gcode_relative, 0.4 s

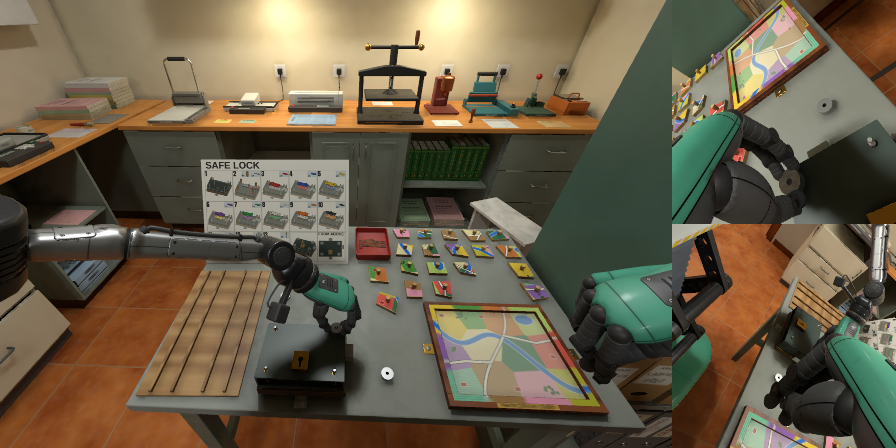R 296 -260 1083, 0 0 -100, -2 100 0, 0, tips 15 59 118, 24 48 125, 5 40 120, -10 42 60, -21 41 54. L 447 49 879, 1 0 -100, -12 99 0, 16, tips 16 -30 124, 24 -61 126, 6 -62 125, -10 -43 56, -22 -42 51. Base. Head 6 34. Camera 110 10 1395, 80 9 -60, 11 -99 -1

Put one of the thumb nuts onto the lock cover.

T2 G91 G1 X-0.7 Y-0.6 Z0.2 A0.1 B0.0 C-30.8 S1.6
